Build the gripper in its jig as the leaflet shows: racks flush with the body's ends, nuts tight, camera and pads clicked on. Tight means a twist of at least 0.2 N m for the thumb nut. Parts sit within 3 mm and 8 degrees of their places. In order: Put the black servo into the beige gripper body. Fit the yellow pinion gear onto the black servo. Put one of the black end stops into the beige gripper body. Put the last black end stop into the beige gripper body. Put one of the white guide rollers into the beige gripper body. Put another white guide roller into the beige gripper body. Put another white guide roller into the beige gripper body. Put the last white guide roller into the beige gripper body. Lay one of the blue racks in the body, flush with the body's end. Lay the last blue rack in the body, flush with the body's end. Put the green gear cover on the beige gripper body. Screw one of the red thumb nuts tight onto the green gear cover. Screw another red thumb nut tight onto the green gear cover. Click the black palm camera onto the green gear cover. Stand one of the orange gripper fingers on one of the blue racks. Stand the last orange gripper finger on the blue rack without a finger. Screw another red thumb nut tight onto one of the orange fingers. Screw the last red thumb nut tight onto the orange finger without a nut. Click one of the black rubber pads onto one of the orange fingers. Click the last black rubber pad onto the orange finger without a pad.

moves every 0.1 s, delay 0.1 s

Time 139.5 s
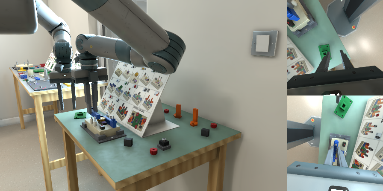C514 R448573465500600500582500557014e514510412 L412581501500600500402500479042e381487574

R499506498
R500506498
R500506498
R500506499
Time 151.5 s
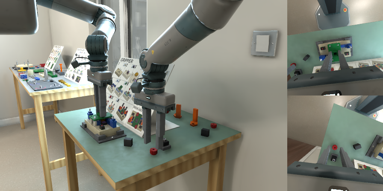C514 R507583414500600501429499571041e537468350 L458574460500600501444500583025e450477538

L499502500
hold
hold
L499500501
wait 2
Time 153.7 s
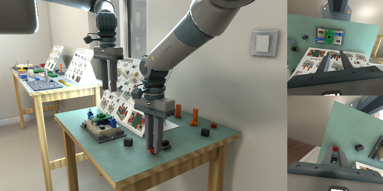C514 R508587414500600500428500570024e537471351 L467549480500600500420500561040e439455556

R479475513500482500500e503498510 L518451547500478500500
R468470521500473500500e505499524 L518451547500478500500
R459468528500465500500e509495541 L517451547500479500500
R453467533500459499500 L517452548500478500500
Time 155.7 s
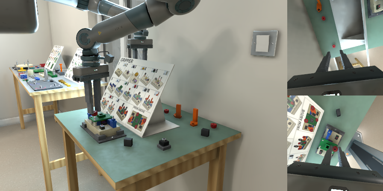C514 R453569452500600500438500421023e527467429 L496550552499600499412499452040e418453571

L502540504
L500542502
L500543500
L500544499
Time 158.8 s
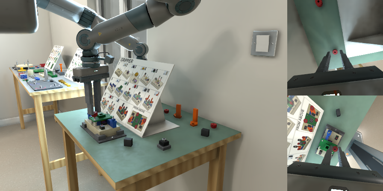C514 R453569451500600500439500421023e527468429 L496583554500600500414500450040e423473564

R499505499
R499507499500500500500
R499508499
R500508499 L500499499
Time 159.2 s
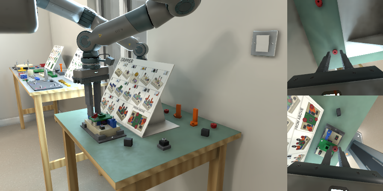C514 R453571451500600500440500420024e527469429 L496583554500600500414500450040e423473564

R499505499
hold
R499499499
hold
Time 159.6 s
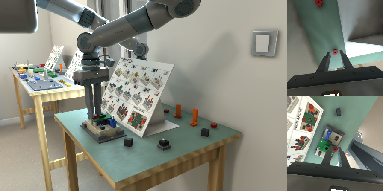C514 R453572451500600500440500420023e527469429 L497583553500600500414500450040e423473564

hold
hold
hold
hold
R499496499
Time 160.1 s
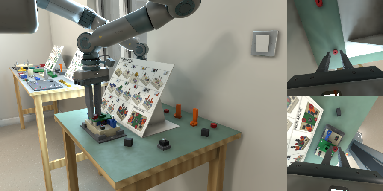C514 R453572451500600500440500420023e527469429 L497583554500600500414500450040e423473564

R499494499
R499491499
R499490499
hold
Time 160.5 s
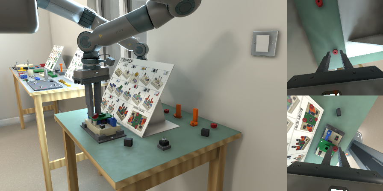C514 R453570451500600500440500420023e527468429 L497583554500600500414500450040e423473564

R500496498
hold
R500499499
hold
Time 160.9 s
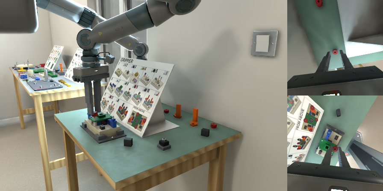C514 R453569451500600500440500420023e527467429 L497583554500600500414500450040e423473564

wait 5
L499499499
hold
hold
R499501499
R499503499500499500500
R499505499
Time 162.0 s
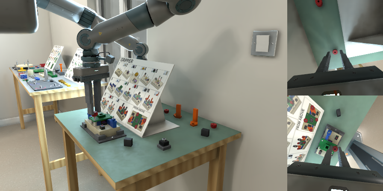C514 R453569451500600500440500420023e527467429 L496583554500600500414500450040e423473564

R499506499
R500506498
R500507498
R500508499
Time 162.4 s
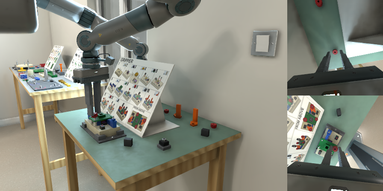C514 R453571451500600500440500420023e527469429 L496583554500600500414500450040e423473564

R499506499
R499506499
R499499499
hold
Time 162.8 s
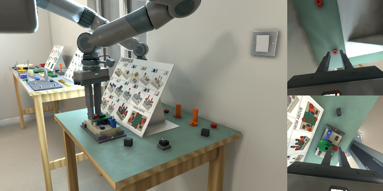C514 R453572451500600500440500420024e527469429 L496583553500600500414500450040e423473564

hold
hold
hold
hold
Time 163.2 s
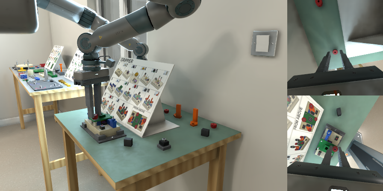C514 R453572451500600500440500420023e527469429 L497583554500600500414500450040e423473564

R499498499500511500506
R499498499500524500500
R500499499500541500500
R500500499500554500500
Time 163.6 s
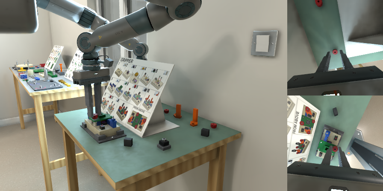C514 R453571451500600500424500435024e527473426 L496583554500600500414500450040e423473564

R500500499501563500500
R500500498501567500500
R499500498501568500500
R499500499500568500500
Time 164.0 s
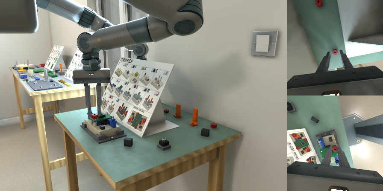C514 R453572451499600500400499504024e528486415 L497583553500600500414500450040e423473564

R500500499500568499500
R500500499500568499500
R500500499500568499500
R499500499500568500500
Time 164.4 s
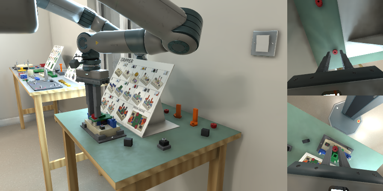C514 R453572451500600500432500573024e524499406 L496583554500600500414500450040e423473564

R499500499501568500500
R500500498501568500500
R500499498500568499500
R499499499500568499500
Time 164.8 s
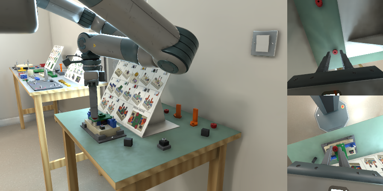C514 R453572451500600500504500600024e518511397 L497583553500600500414500450040e423473564

R499500499500568499500
R500500499501568499500
R500500498500568499500
R500500499500568499500
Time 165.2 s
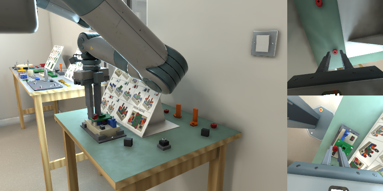C514 R454572451500600500574500568024e510522391 L496583554500600500414500450040e423473564

R499500499500567499500e471527485
R499500499500566499500e482516490
R499499499500565499500e494506496
R499499499500565499500e502500500
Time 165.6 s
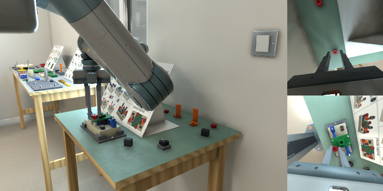C514 R454572451500600499600500498024e502529387 L496583553500600500414500450040e423473564

R499498499500565500500e501500500
R499498499500565500500e500500499
R499498499500565500500e501500499
R499499499500564499500e500500499
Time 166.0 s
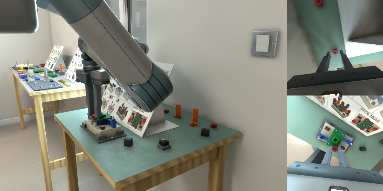C514 R454572451499600500571500430024e502529387 L497583554500600500414500450040e423473564

R499498499500558499500e504497502
R499498499500549499500e508493504
R499498499500534500500e510492504
R499498499500519500510
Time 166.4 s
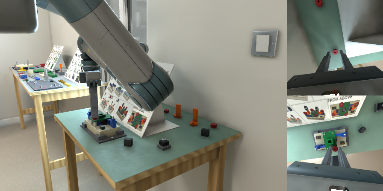C514 R454572451500600500520500402024e503528387 L497583554500600500414500450040e423473564

R499498499500501500506e513489506
R499499499500484500500e518483509
R500500499500466500500
R500500499500450500500
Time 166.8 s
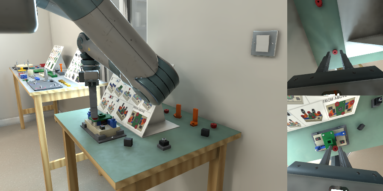C514 R453572451500600500530500405030e508524390 L496583554500600500414500450040e423473564

R500499499500439500500
R500499499500433500500
R499499499499431501500e528461523
R499499499499430501500
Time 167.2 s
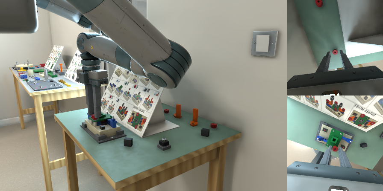C514 R453572451501600500586500449030e517513396 L497583553500600500414500450040e423473564

R499499499499431501500
R499499499500431501500e521460524
R500499499500431501500
R500499499500430500500
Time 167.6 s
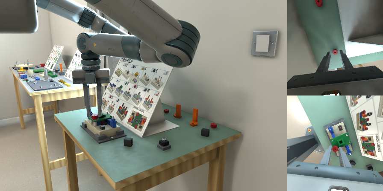C514 R453572451500600500596500527030e523500405 L497583554500600500414500450040e423473564

R500499499500430500500
R499499499500431500500e511459528
R499499499499431500500
R499499499499431500500
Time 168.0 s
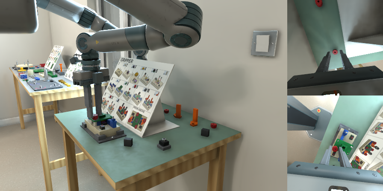C514 R453572451501600501547499588030e527488415 L497583554500600500414500450040e423473564

R500499499499431500500
R500499499499431501500e502455530
R500499499499431501500
R500499499500430500500
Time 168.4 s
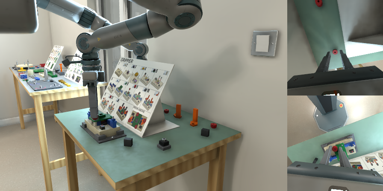C514 R453572451500600500470500595030e527474425 L497583554500600500414500450040e423473564

R499499499500430500500e492456534
R499499499500430500500
R500499499499431500500e483454538
R500499498499431500500
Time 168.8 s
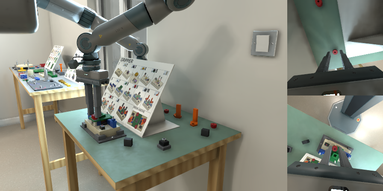C514 R453572451500600501410500544030e524460437 L496583554500600500414500450040e423473564

R500499498499431500500e474454540
R499499498500431500500
R500499498500438500500e475464531
R500498498500449500500e486479516
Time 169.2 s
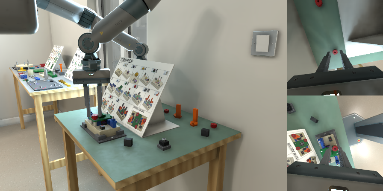C514 R453572451500600500405500468030e515447449 L496583554500600500414500450040e423474564

R500499498500465500500e496493504
R500500498500481500500
hold
hold
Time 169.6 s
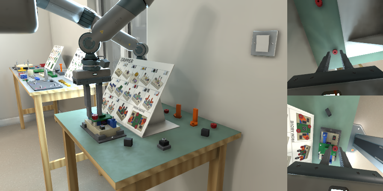C514 R454572451499600500420500440030e514445451 L497583553500600500414500450040e423473564

hold
R499499499500502500491e503502497
R499499499500511500500e512510487
R500499498500524500500
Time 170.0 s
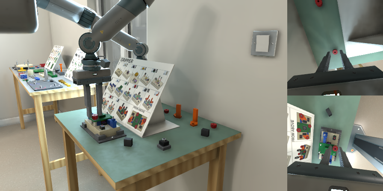C514 R453572451500600500418500443024e515446450 L496583554500600500414500450040e423473564

R500499498500541500500
R500499498500555500500
R499499498500564500500
R499499498500568500500
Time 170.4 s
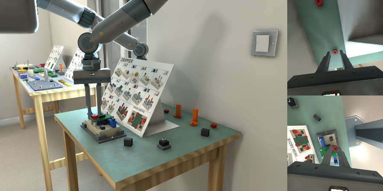C514 R453572451500600500400500494024e522457439 L497583554500600500414500450040e423473564

R499499498500569500500e517542461
R499499498500570500500
R499499498501570500500
R499499498501570500500e507540463
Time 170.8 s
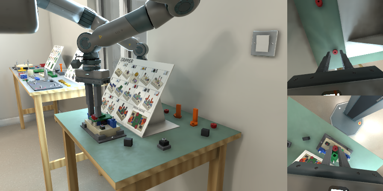C514 R454572451501600500427501568024e527472427 L497583554500600500414500450040e423473564

R498499498501569500500
R498499498501569501500
R498499499501569501500
R498499499501569501500e496538468
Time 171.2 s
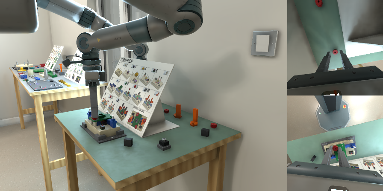C514 R454572451500600500498500600024e527486415 L497583554500600500414500450040e423473564

R498499499500569500500
R498499499500570500500
R498499499500570500500
R499499499501570500500
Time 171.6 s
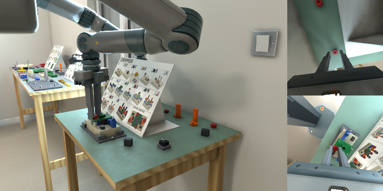C514 R454572451500600499571500571024e524499406 L497583554500600500414500450040e423473564

R499499499501569500500e484535474
R499499499501569500500
R499499500500569500500
R499499500500570499500
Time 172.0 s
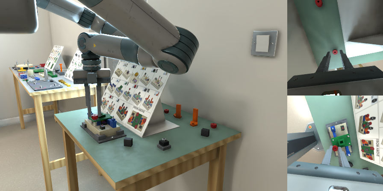C514 R453572451499600500600501499024e518511397 L496583553500600500414500450040e423473564

R499499500500570499500
R499500499500570499500
R499499499501569499500e471532479
R499499499500567499500
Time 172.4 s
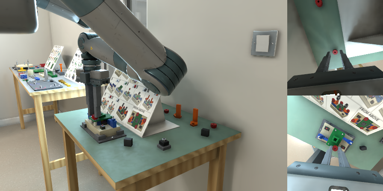C514 R453572451499600500568500427024e509523390 L496583554500600500414500450040e423473564

R500499499500558499500e483516490
R499499499500546500500e496504497
R500499499500528500500
R500499499500514500500
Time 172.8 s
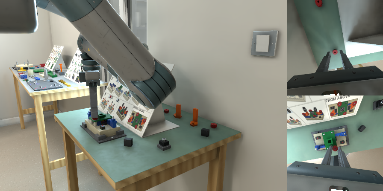C514 R453572451499600500518500402024e504527388 L496583554500600500414500450040e423473564

hold
hold
hold
R500499499500489499510e514487507
R500499499500476499506
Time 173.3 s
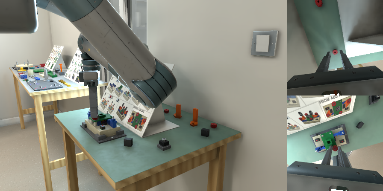C514 R453572451499600500514500401024e505526388 L496583554500600500414500450040e423473564

R500499499500458500500
R499499499500444501500e529468518
R499499499500436501500
R499499499500432500500
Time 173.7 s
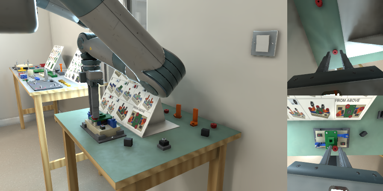C514 R453572451500600500559500419030e514517394 L497583553500600500414500450040e423474564

R499499499500431500500e525461523
R499499499500431500500
R499499499499431501500
R499499499499431501500
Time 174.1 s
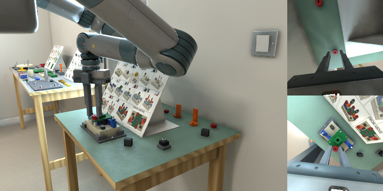C514 R453572451501600500599499485030e521505402 L497583554500600500414500450040e423473564

R500499499499430501500e517459526
R500499499500430500500
R500499499500431500500
R499499499500431500500e510458528
